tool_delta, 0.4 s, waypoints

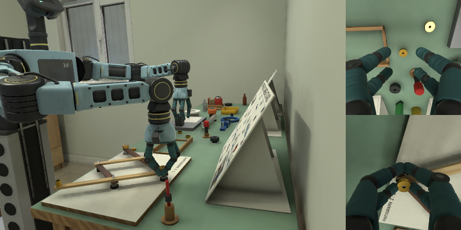R -44 283 651, 0 100 0, -100 0 6, 0, tips 19 -4 130, 19 6 131, -19 17 131, -19 -15 130. L 31 234 1118, -1 100 0, 42 0 91, 36, tips 19 26 131, 19 -26 131, -19 -26 131, -19 26 131. Base. Camera 326, -1 20 98, 100 5 0

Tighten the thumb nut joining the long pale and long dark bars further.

R501504501500500521501t500512494i500482490m500481492r500518492 L500500500t500500500i500501500m500500500r500501501 B500500500
